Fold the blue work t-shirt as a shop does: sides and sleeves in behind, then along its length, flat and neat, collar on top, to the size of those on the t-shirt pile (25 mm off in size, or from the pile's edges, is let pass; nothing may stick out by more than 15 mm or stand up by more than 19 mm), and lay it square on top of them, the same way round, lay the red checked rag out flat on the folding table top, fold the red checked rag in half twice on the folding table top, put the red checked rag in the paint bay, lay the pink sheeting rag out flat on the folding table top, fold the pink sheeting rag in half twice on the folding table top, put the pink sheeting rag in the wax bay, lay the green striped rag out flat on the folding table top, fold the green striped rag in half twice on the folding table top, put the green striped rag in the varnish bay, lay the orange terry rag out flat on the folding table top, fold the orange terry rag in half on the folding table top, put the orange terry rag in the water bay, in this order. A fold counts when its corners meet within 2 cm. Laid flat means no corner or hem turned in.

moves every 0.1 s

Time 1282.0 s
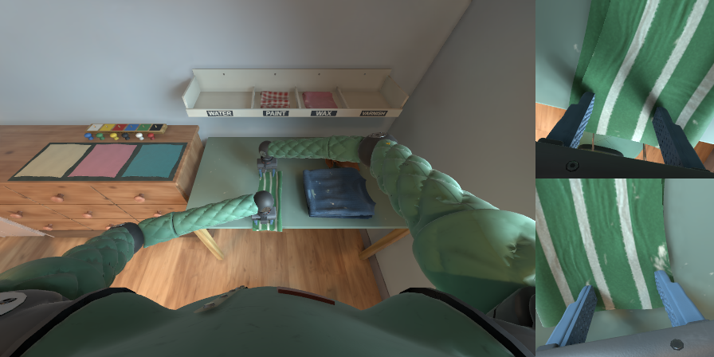C552 R499709422500600501400500496064e590596356 L496710345500600500600500505064e378647301 E500552

R497503495499496500500 L508503495499496500500
R499503496
hold
hold
R500500497 L501500498
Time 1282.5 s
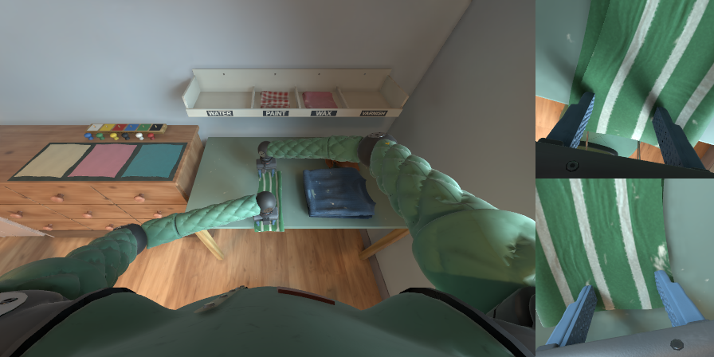C552 R499709421500600501400500493064e590596356 L498710344499600500600501508064e380648300 E500552

R500496497 L501495498
R500490498 L501489498
R500484498500500500497e499494503 L500484499501501500497e498494507
R502483497503505501500e503492502 L499484499503505500500e497491510
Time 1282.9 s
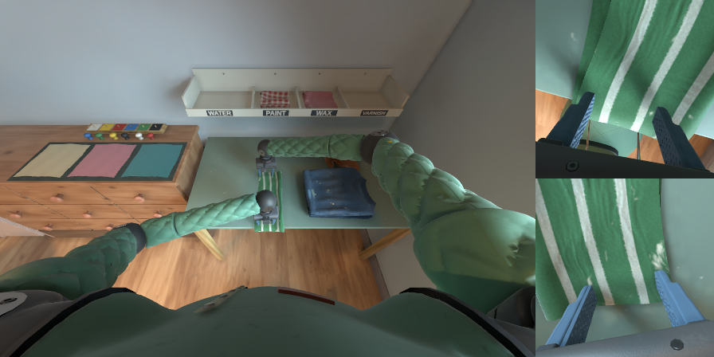C553 R498706420500600500400500493062e591593356 L498706343499600500600501508064e379647301 E500552

R504484496505510501500 L498486499505510501500
R506485493506513502500 L496488498506513502500
R508486489507514502500 L493489497506514502500
R512487486507515502500 L490489497507515502500
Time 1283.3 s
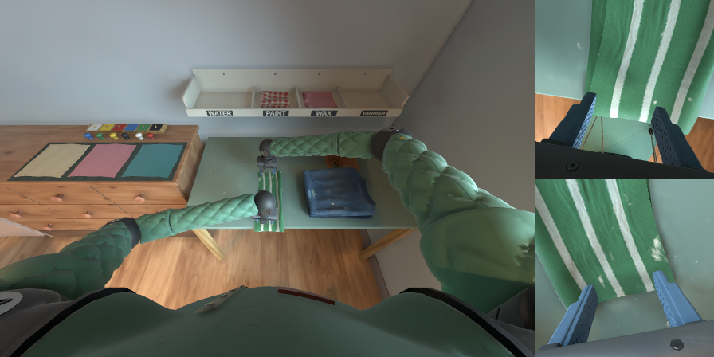C553 R500700417499600510401498511061e600590355 L495701343498600508599503490061e375642304 E500552

R512488483507514502496 L489489496507516502496
R513489482507514502500 L490490495507515502500
R513491481506515502495 L490492495507515502500
R512494480507515502500 L492494495507515503500
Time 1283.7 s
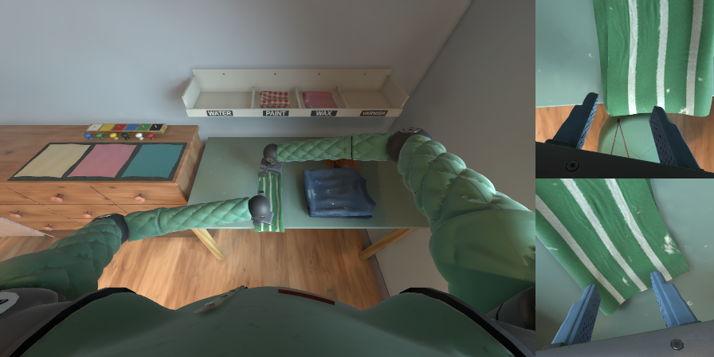C553 R505696410499598520406493532056e611589352 L491697342499598520594508468057e369637305 E500552

R510496480507514503500 L492496496507515504497e490487507
R509497480507513504500e516508490 L494496496507514505500e493488508
R509498479508512506496e517509488 L494497496508513506500e496491507
R509498478508512506500 L494497496509512506500e496492506
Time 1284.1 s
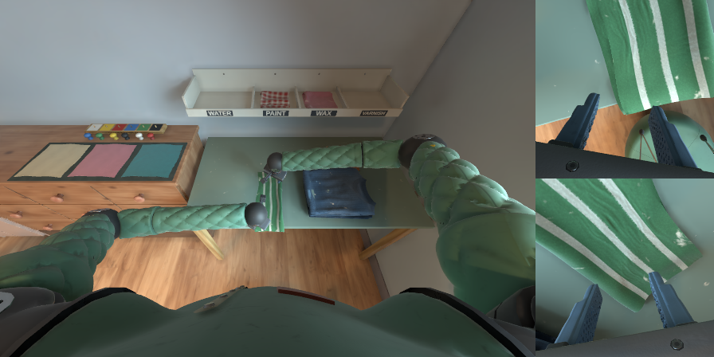C553 R509694402498595532415482549052e620591346 L488695340497595531584519450054e365632307 E500552

R509498477508513506500 L494497495508512507497
R508498475509513506500 L494497495508513507500
R507497475509512507497 L495497495508513506500
R506496474508512507500 L496498495508513506500
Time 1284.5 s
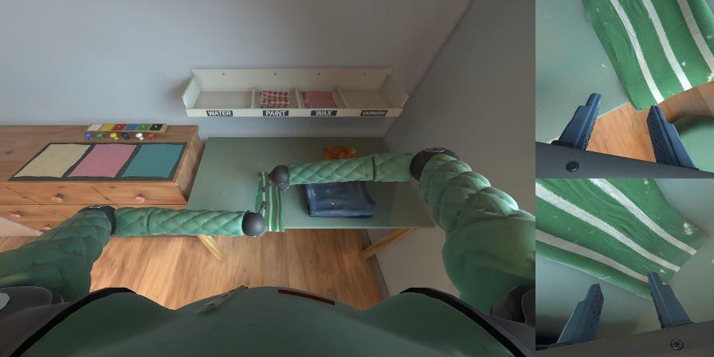C553 R512694391496590544428467561049e629598338 L485694339496590543571534438051e363629309 E500552

R507496474508513506500 L496498495508513507497
R507497472508513506500 L496498495509512507507
R507497472509512506496 L497498495509512507500
R506496471509512506500 L498498495508513507500e499491508
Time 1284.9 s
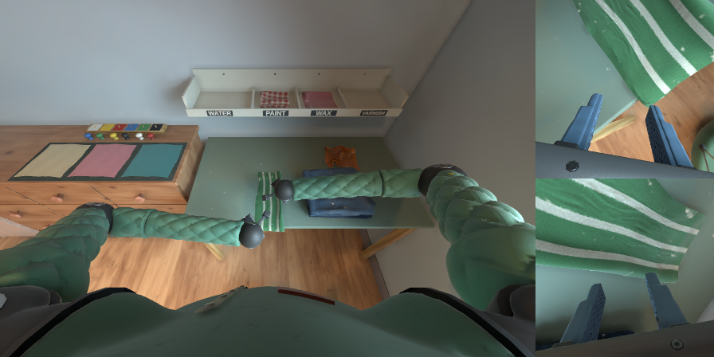C552 R515692380498583555445453569045e635607329 L483694337496583556554549431048e362627310 E500552

R505497470509512506500 L499498495508513507500e499491509
R503498469509511507500 L500498495509512507500e500494507
R503499468508509508497 L501498495509512507496e502496506
R502499466508506508507 L501499494509511507500e503497507
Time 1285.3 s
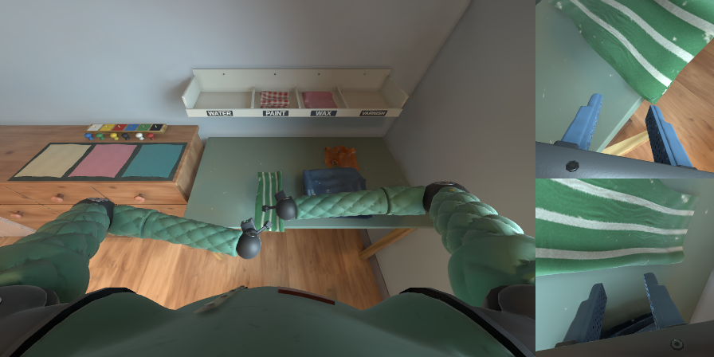C552 R517692367499575566463439570042e639616320 L483694335499575566534563430044e362624313 E500552

R501502462509504508500e508517478 L501501494509511508500
R501505459510504508500e507519476 L502503494510511508500
R501506459509504508500e506520474 L502504494510510508500
R501507459509503508500e505520473 L502506493510510508500
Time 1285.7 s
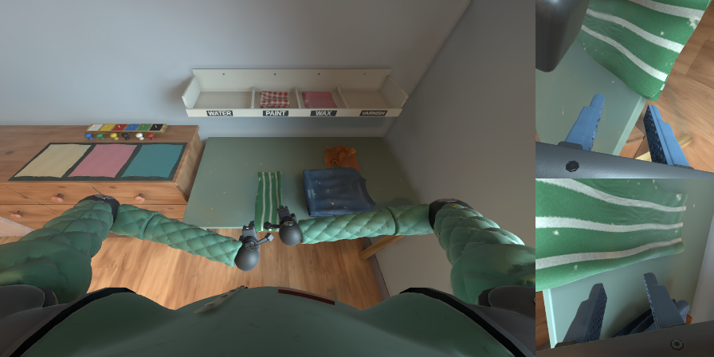C552 R517694350495566575475426563042e642624309 L483695333503564576515575436044e364624316 E500552

R501507461509503508497e504519474 L502507493510510508496
R500508465509504509507e502519475 L503508492510511509500
R500509469510504509500e500518477 L504508492510510508500
R499511475510502506500 L504509493510507505500
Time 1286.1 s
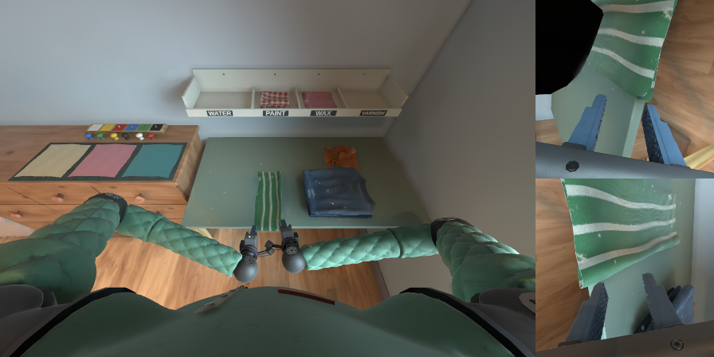C552 R518697336491553584489416552039e643632298 L485698330508553585495585448040e368626318 E500552

R497514478511501503500 L504511492511504503500
R496517482512500501500 L505514492512502502500e510521487
R496519485511500500500 L504517492511501501500e507526478
R498518491510500500500 L502516495510500500500e505521481
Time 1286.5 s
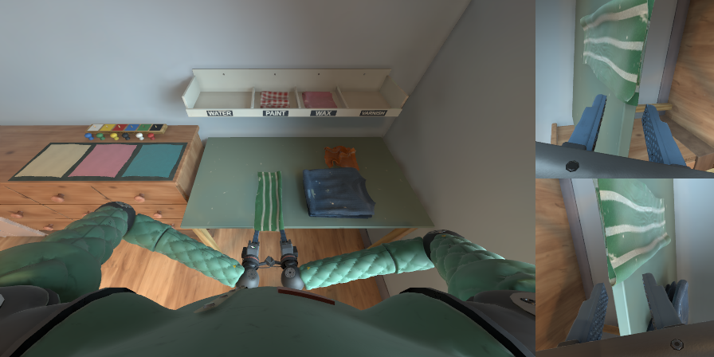C552 R516705328491538592492408538039e639640291 L487705328510538592490592463040e372634313 E500552

R499515495509500500500 L500513498509500500500e503516483
R500509500506500500500 L500509501507500500500e500512484
R500506501504500500500 L499506501504500500500e498509487
L499503500e498504493
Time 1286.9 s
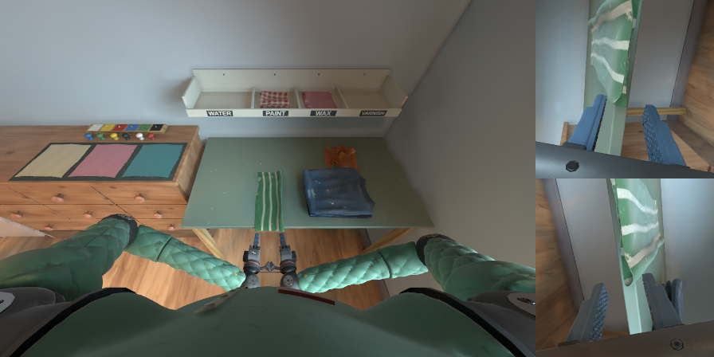C552 R516710327490529595492404528039e636644290 L487710328510528595490596473040e373640306 E500552

hold
L500499499
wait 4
L499499500
hold
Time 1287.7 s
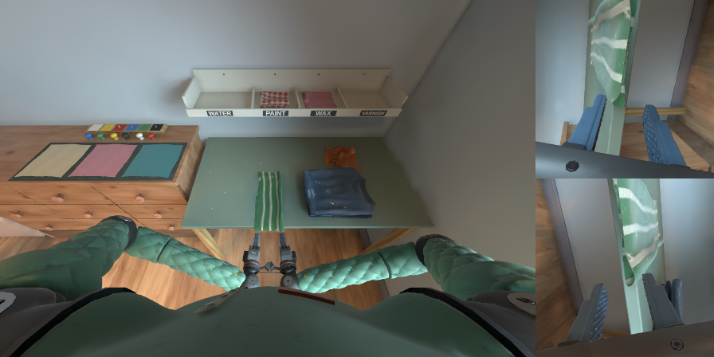C552 R516710327490529595492404528039e636644290 L487710328510528595490596473040e372640305 E500552

hold
hold
R499499506 L500499505
R498499512 L501500511
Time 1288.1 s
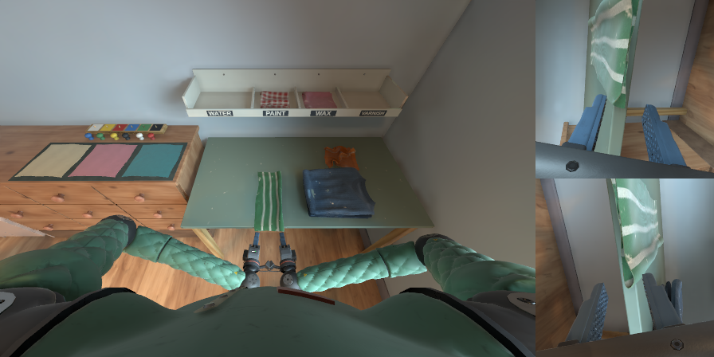C552 R516710329491528595492404528039e636644290 L487710330510528595490596473040e372640306 E500552

R498499514 L501500513
R499500514 L501499513
R500499513e498496510 L501498514e502495508
R500499513 L501499514e502494509
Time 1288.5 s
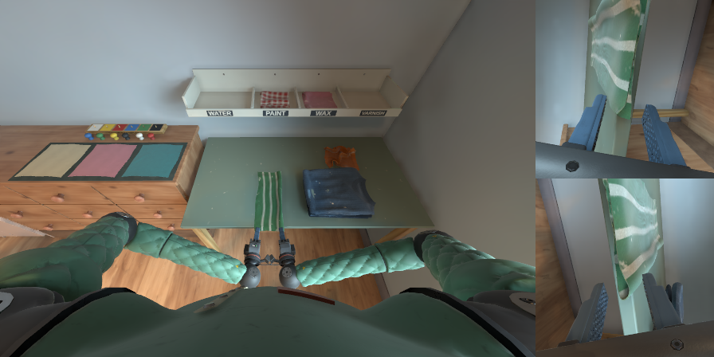C552 R516710336490528595492404528039e635643293 L487710336510528595490596473040e373639308 E500552

R499499514 L501499514e502495508
R499500512500500500492 L501499512500500500492
R499498507
R500497501500500500485 L499499500501500500484
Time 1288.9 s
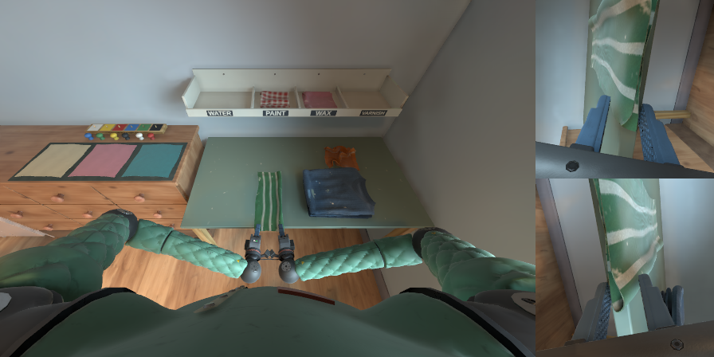C552 R515711340490529595492404528024e635642295 L488711340510528595490596473024e373637310 E500552

R500497498
R500497498500500500490 L498498498500500500492
R500497498500500500492 L498496498
R500498499500500500495 L498497498500500500494
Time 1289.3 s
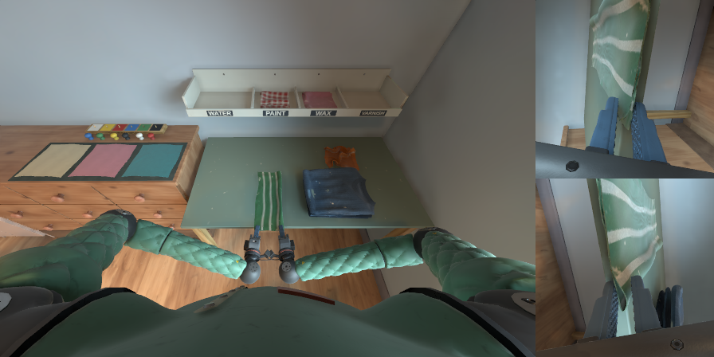C552 R515710339490529595492404528016e635641295 L487710340510528596490596473010e372637309 E500552

R500498499 L498497498
R500497499501500500492 L498497499500500500495
R500496499501500500497 L499497500500500500495
R500497499500500500500 L499497500
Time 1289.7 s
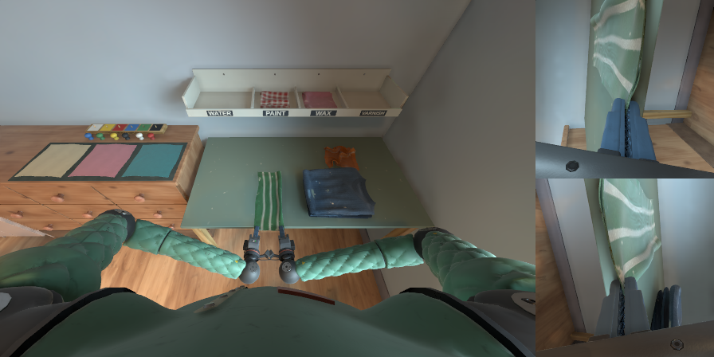C552 R515709339490528595492404527003e635641295 L487709340510528596490596473003e372637309 E500552

R500498500500500500503 L499497499500500500503
R500498500 L500498499
hold
hold
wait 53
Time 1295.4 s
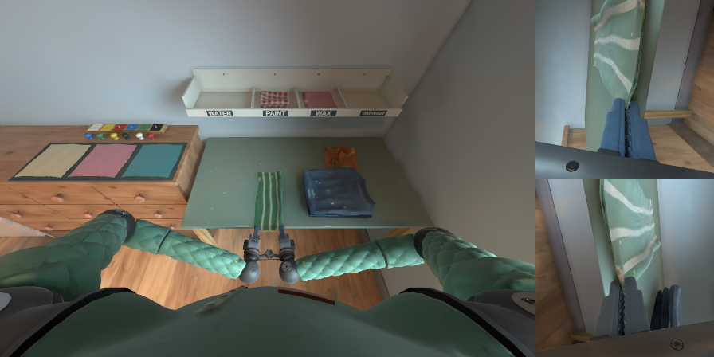C552 R516709339490528595492404527003e636641295 L486709340510528595490596473003e371637309 E500552

R500497500496500500500 L499497501497500500500
R500495501492500500500 L499495502492500500500
R501492503488500500500 L500492503488500500500e491486508
R500490504485500500500 L500490504485500500500e490483510
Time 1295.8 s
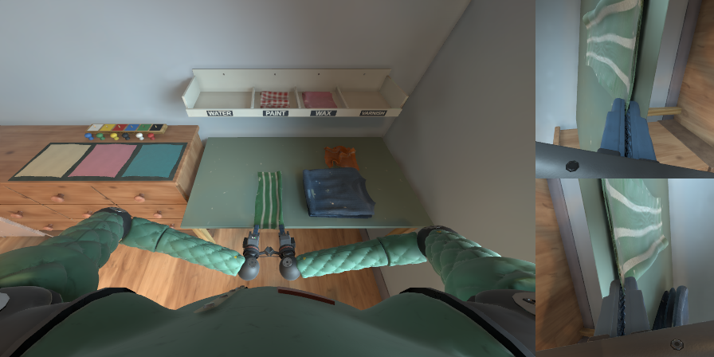C552 R516707340490538592492408538003e638639296 L486707341510538592490592463003e369634311 E500552

R501488505483500500500 L500488505483500500500e489481511
R500486505483500500500 L500487505483500500500e489481511
R500484505482500500500 L500484506483500500500e490480512
R501483505483500499500 L500484505483500500500e491479513
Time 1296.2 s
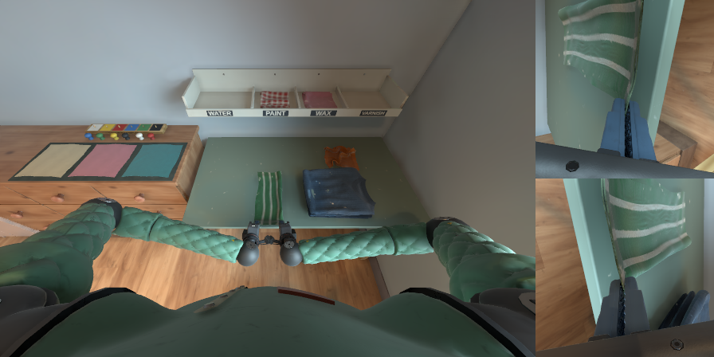C552 R516701343490561579492421560003e642631300 L486702343510560579490580441003e364626315 E500552

R501482506483500499500 L501482507483500500500e493477515
R501480508483500500500 L501480508483500500500e494476516
R501479510484500500500 L501478510484500500500e495475516
R500476512484500500500 L500476512484500500500e495474516
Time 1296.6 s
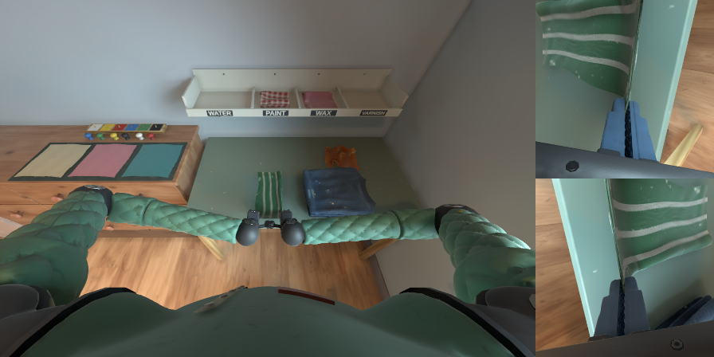C552 R516693346490578561492438578003e645623307 L487694347510578562490563423003e361616321 E500552

R500476514484500500500 L499476513484499500500e496473517
R500477515485500500500 L499477514485499500500
R500478517485500500500 L500478516485500500500
R501481518485500500500 L501480517485500500500
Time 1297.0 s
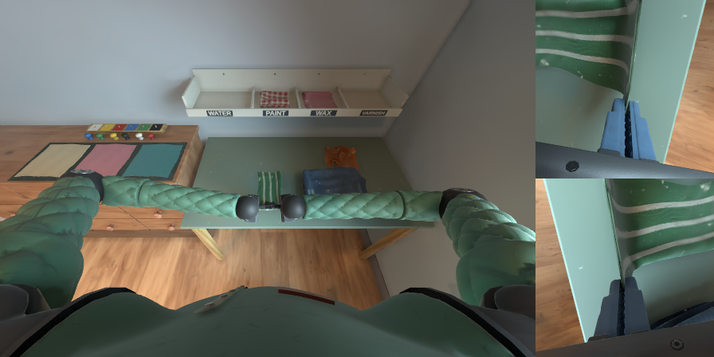C552 R516684353490590541492458590003e645613315 L487684353510590542491543410003e360605327 E500552

R500484521486500500500 L501483520486500500500
R500485524487500500500e493481521 L501484523487500500500
R501486525488500500500e493482519 L501485525488500500500
R502487526488500500500e492485517 L501485526488500500500
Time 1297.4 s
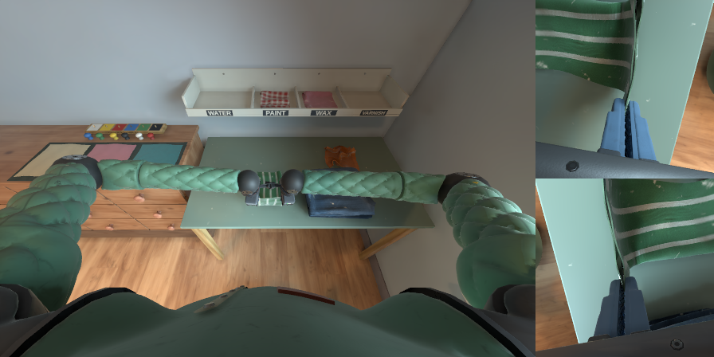C553 R516677363490597523492477597003e644605323 L487677363510597523491524403003e361596333 E500552

R501490525488500500500e489488517 L500488526488500500500
R499492526488500500500 L500491527488500500500
R499496526489500500500 L499496527489500500500
R500500527490500500500 L500500527489500500500
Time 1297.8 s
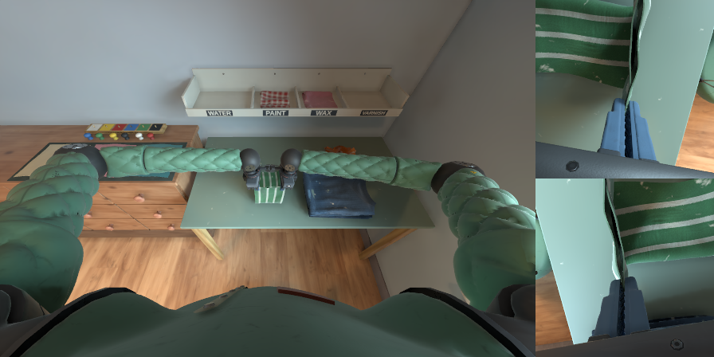C553 R516675375490599505492494600003e640600329 L487674375510599505491506401003e364591337 E500552

R500502527490500500500 L501503527490500500500e519498514
R500503526490500499500 L501504526490500500500
R501505526490500499500 L501504526490500500500
R501506526490500500500 L500504525490500500500
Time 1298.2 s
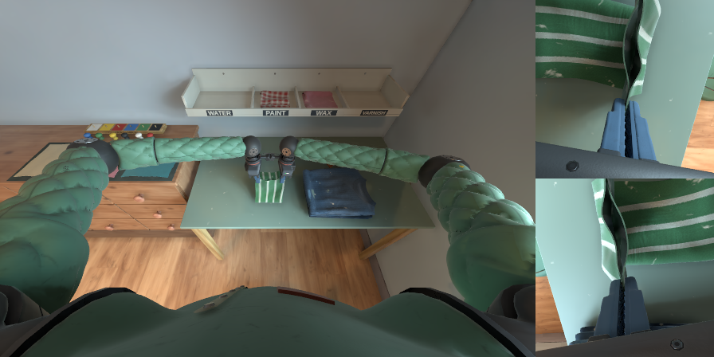C553 R517677387491599489492510599003e633600334 L488676387510599489491490401003e371590342 E500552

R501506523490500500500 L500505524491500500500
R500507521491500500500 L500507522491500500500
R500508519492500500500 L500509521492500500500
R500509519492500500500 L499510520492500500500
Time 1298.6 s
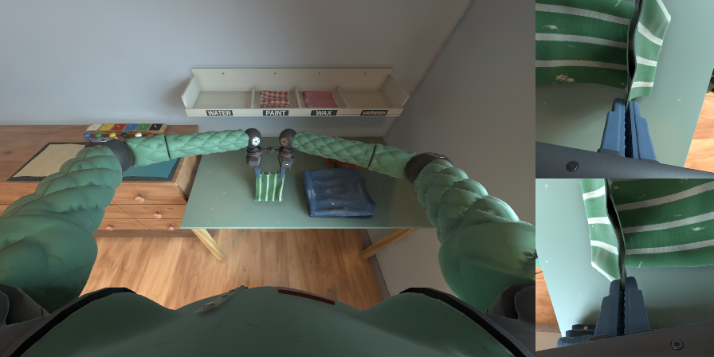C553 R517680397490596475492525597003e625602338 L488680397510596475491476403003e379592345 E500552

R499511519492500500500 L500512518492500500500
R500512518493500500500e470505513 L500513516492500500500e530509510
R500512516493500500500 L501514515493500500500
R500512515493500500500 L501513514493500500500
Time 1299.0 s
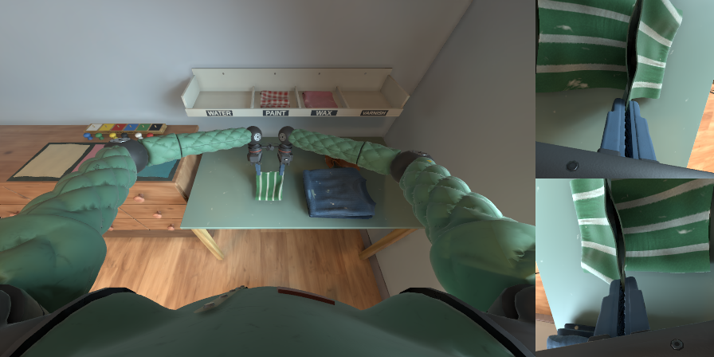C553 R517686405490592463491536593003e615604342 L488686405510593463491464407003e389596348 E500552

R500513513494500499500 L500513513494500501500
R500511512495500499500 L499510513495500501500
R500511511495500500500 L500510511495500500500
R500511510496500500500 L500511510496500500500
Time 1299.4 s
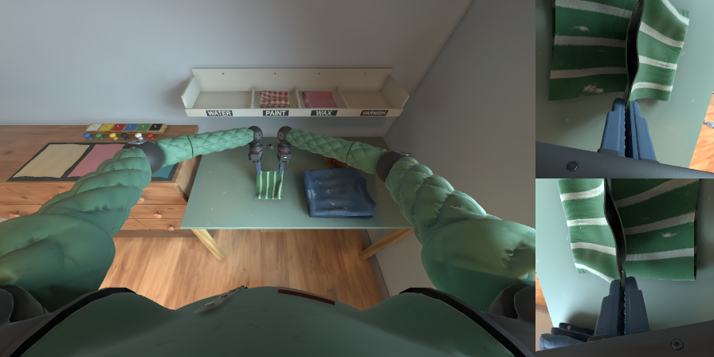C553 R517692411490588454492545589003e605606345 L488692411510589455491455411003e399600350 E500552

R500510510496500500500 L501511509496500500500
R501510509496500500500 L500511508496500500500
R500508506497500500500 L501508506497500500500
R500505504498500500500 L500505504498500500500
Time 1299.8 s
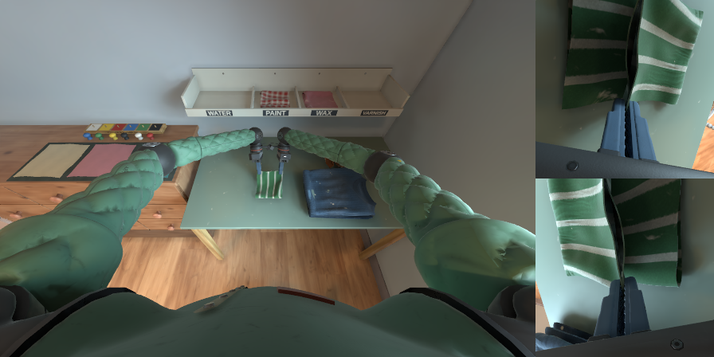C553 R517697415490585449491551586003e597608347 L488697415510585449491450414003e407603351 E500552

L500501501
hold
hold
hold
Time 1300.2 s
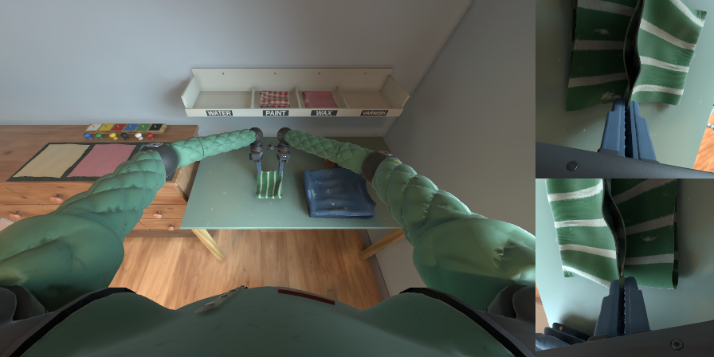C553 R517698416490585448491551585003e596609347 L488698416510585448490449414003e408603351 E500552

hold
hold
R499499499
hold
R499498499
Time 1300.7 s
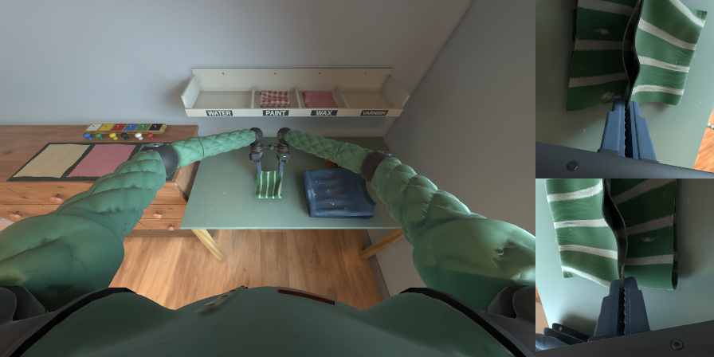C553 R517698416490585448491551585003e595609347 L488698416510585448490449414003e408603351 E500552

hold
hold
hold
R500500500499500499500 L500500501
R500502502 L500502503499500500500
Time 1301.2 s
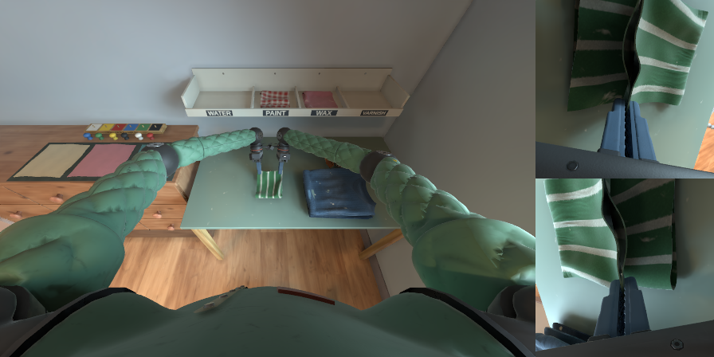C553 R517698417491584447492552585003e594609347 L488699416510585448491449414003e409603352 E500552

R500502503498500500500 L500504504498500500500
R500503504 L500505505498500500500
R500503505498500500500 L500505505498500501500
R500503505498500500500 L500505505498500501500
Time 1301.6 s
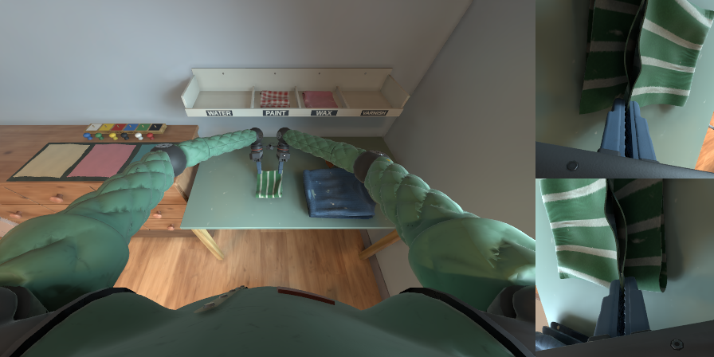C553 R517700419490583445492555583003e589609348 L488701419509583445491446416003e415605352 E500552

R499503504498500500500 L501504504498500500500
R500503503498500500500 L499504503498500500500
R500503503498500500500 L500504503498500500500
R499503503498500500500 L500503503498500500500
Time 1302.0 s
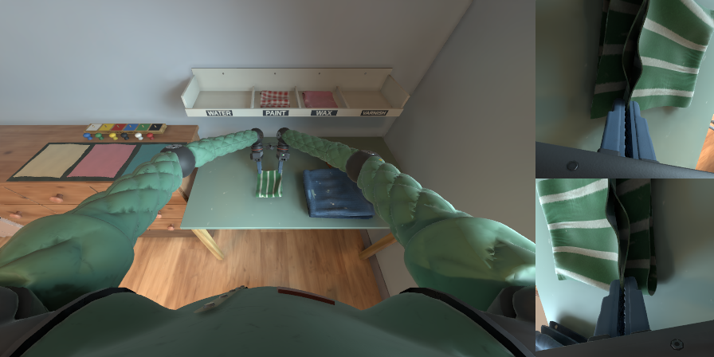C553 R517702421490581442491558581003e583610349 L489704421510581442491443418003e422606353 E500552

R500503503498500499500 L500502503498500500500
R501502502498500499500 L500502502498500500500
R500501500 L499501501
R500500499499500500500
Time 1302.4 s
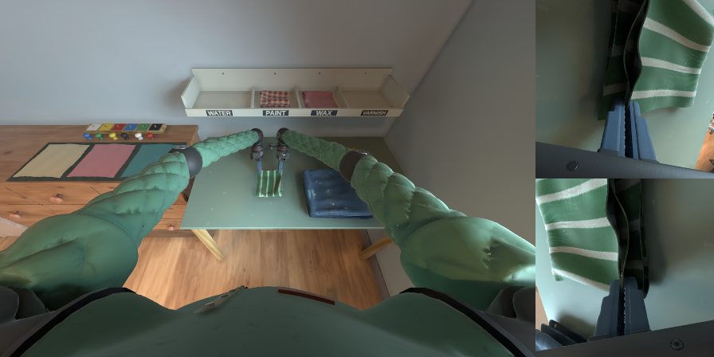C553 R517704422490579440492560580003e577610350 L489705423510579440491441420003e428607353 E500552

L499498498500500500500
hold
hold
hold
R500497499500500500506 L499498499500500500506
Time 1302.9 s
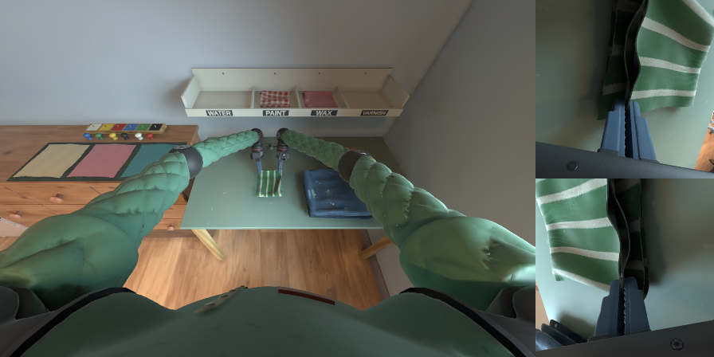C553 R517704423490579439492560579003e576610350 L488705423510579440491441420003e428607353 E500552

R500496499500500500514 L499497499500500500514
R500496500 L500495500
R500496501500500500515 L500495501500500501508
R501496504 L499496504
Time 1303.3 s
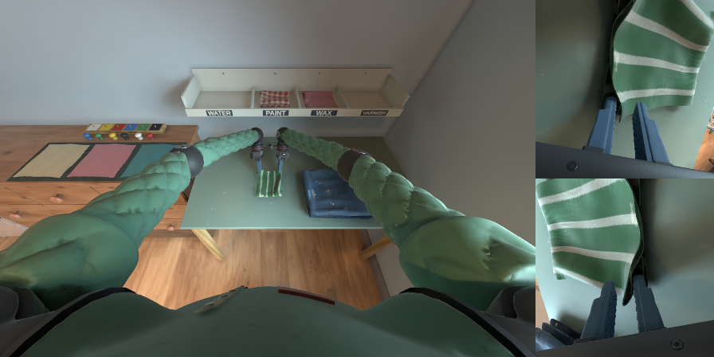C553 R517703423490579439492561579020e575610351 L489705424510579440491440420019e430607353 E500552

R502496507 L498497507
R503497509 L498496509
R503497509501500500504 L497495508500501500504
R504495508502500500500 L495495506501501500500
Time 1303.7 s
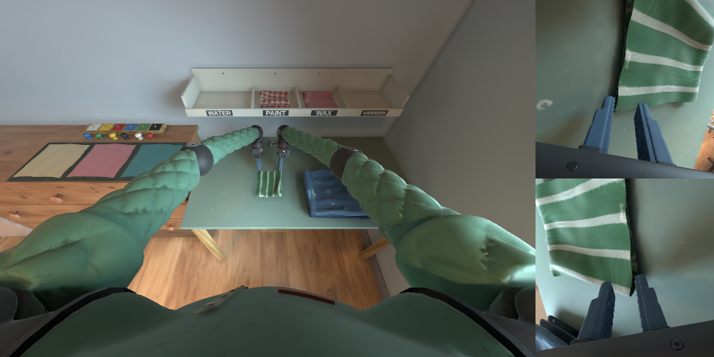C553 R518703428490579439492560579024e568608352 L488704429509579439491440421023e440606354 E500552

R506494507503500500500 L493494504503500500503
R509493505505500500500 L489492504505500500500
R512492503506500500504 L485491503507500500500
R513493501508500500500e514495502 L486492500509500500500e478494501
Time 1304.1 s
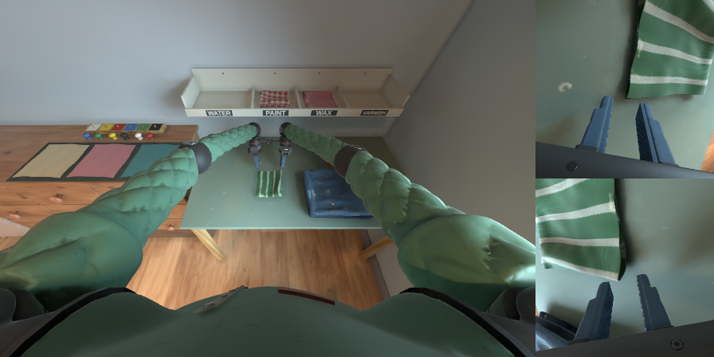C553 R522701432490582444492555583028e573607352 L484702433509583444491445417026e434604354 E500552

R511493497511500499500 L487493496511500500500e469494502
R513493494512500500500 L488493493512500500503
R513491488514500501500 L488492488514499500500
R515490483516500500500 L486490484516499500500
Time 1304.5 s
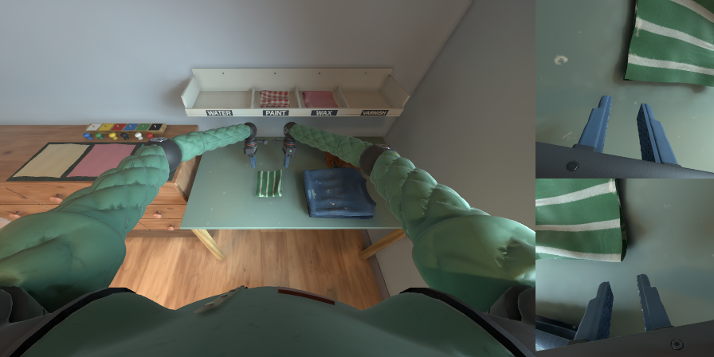C553 R527698429490591460492539592028e597604349 L478700430509591460491461408029e409599353 E500552

R513488481517500500506 L487488482517500499500
R508488480517501501500 L490488481517500499500
R506488480517501501500 L492488480517500499500e464489490
R504489481515500500497 L495488481515500500500e471490490
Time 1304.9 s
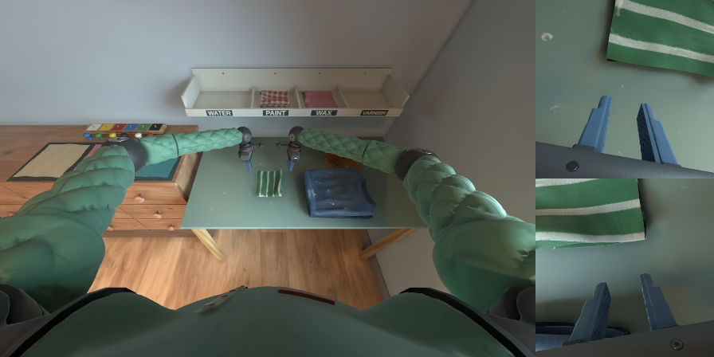C553 R531694422490598486492514599034e621601341 L474696423509599486491487401029e384593347 E500552

R503491485512500500500 L497490485512500500500e481496492
R502493489508500500500 L498493489509500499500
R501495494504500500500 L499496494
hold
